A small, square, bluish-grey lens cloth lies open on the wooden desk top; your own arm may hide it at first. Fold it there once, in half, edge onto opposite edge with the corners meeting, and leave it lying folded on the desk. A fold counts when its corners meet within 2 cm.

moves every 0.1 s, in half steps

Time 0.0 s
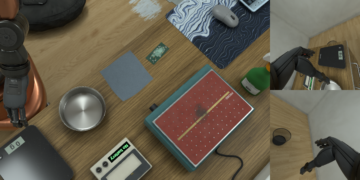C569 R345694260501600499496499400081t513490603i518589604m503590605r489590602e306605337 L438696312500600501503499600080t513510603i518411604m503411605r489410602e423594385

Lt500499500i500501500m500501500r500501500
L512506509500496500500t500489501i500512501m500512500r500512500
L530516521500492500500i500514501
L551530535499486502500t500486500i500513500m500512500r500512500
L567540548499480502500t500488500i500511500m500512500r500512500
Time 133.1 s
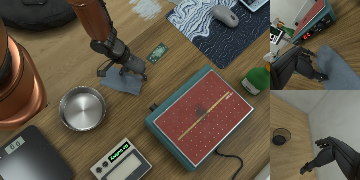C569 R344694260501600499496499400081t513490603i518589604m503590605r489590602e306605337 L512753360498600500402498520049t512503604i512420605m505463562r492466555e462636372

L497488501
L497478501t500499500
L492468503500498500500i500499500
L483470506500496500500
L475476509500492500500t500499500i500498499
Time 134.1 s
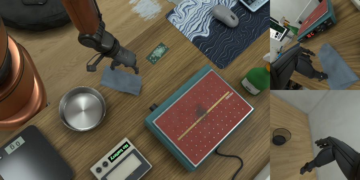C569 R344694260500600499496499400081t513490603i518589604m503590605r489590602e306605337 L504746362498600500401498513047t513501604i513420605m505463562r492466555e457627371

L499500502
L499500502
hold
hold
L503508499
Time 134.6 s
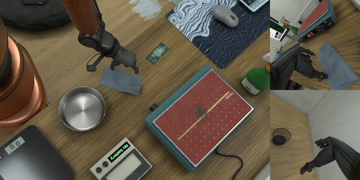C569 R344694260501600499496499400081t513490603i518589604m503590605r489590602e306605337 L504747362498600500401498513047t513501604i513420605m505463562r492466555e457627371

L508520497
L508526497
L506526496
L503522499
L500518500501500503500
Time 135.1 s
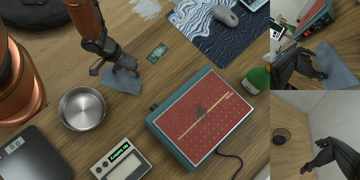C569 R344694260501600499496499400081t513490603i518589604m503590605r489590602e306605337 L506753361498600500401498513047t513501604i513420605m505463562r492466555e460633370

L500512500
L500506500500500500500
hold
Li500500501
Lt500502500i500497500
Lt500507499i500492499
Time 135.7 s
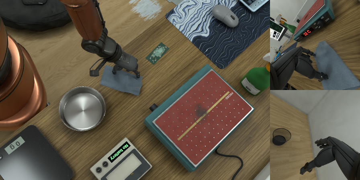C569 R344694260501600499496499400081t513490603i518589604m503590605r489590602e306605337 L506753361498600500401498513049t513503604i513420605m505463562r492466555e460634370

L502506501t500508499i500491498
L504506500500500500500t500507499i500492498
L504506500t500505498
L504506500t500502499i501498499
L502504501500500500500t500500499i501502500
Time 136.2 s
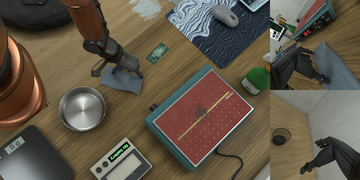C569 R344694260501600499496499400081t513490603i518589604m503590605r489590602e306605337 L507754361498600500401498513061t513511602i513412603m505463562r492466555e461634370

L502504501t500498500i500504501
Lt500496501i500506502
Lt500493502i500507502
Lt501492503i501509503
Lt501492502i501510502
Lt501492502i501510502
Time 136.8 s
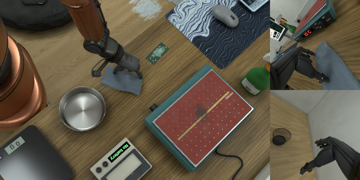C569 R344694260501600499496499400081t513490603i518589604m503590605r489590602e306605337 L508754361499600500401499513055t513508604i513418605m505463562r492466555e461634370

Lt501492502i500509502
Lt501495501i500508502
Lt501497500
Lt501498500
Lt500500499
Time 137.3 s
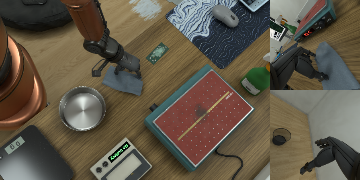C569 R344694260501600499496499400081t513490603i518589604m503590605r489590602e306605337 L508753361500600500401500513049t513504604i513422607m505463562r492466555e461634370

Li500505500
Li500504500
Lt500499500i500503500
Li501503501
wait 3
Li501503500
L496508500501500503500i500502500
hold
Li500502500
